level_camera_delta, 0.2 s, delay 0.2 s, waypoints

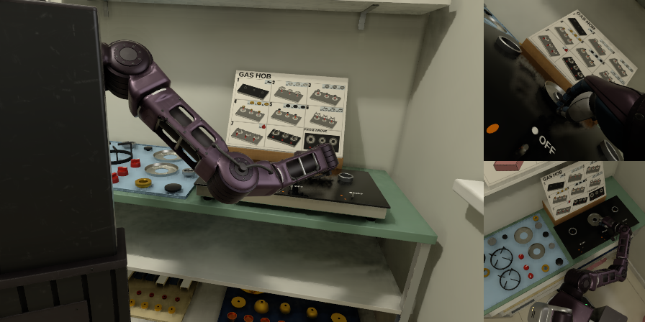R 189 342 893, -3 88 47, -9 -47 88, 0, tips 13 35 104, 20 44 105, 5 44 105, -9 36 47, -18 35 43. Base. Camera 417, 2 33 94, 100 -6 0

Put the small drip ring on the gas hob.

R500501500500500500501t500498500i500502500m500502500r501499501l501499501 B500500501
